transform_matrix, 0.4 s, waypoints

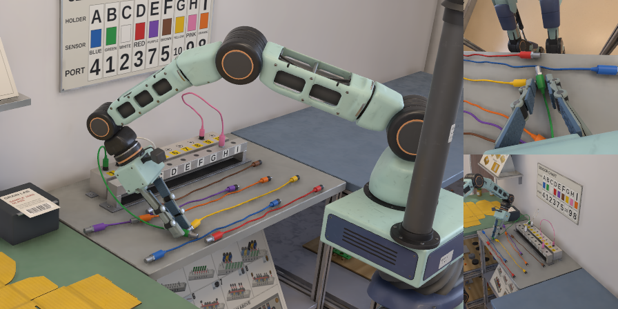R 442 208 26, -53 -33 -78, -39 91 -12, 24. Base. Camera -614 1305 855, 59 -70 -39, -74 -67 9
matrix: -0.755 -0.392 -0.525 0.442 -0.245 0.912 -0.329 0.208 0.608 -0.120 -0.785 0.026; gripper: 0.024
base: 0.000 0.000 0.000

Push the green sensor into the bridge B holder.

matrix: -0.756 -0.392 -0.524 0.442 -0.250 0.913 -0.323 0.208 0.605 -0.114 -0.788 0.024; gripper: 0.000
base: -0.001 0.000 0.000
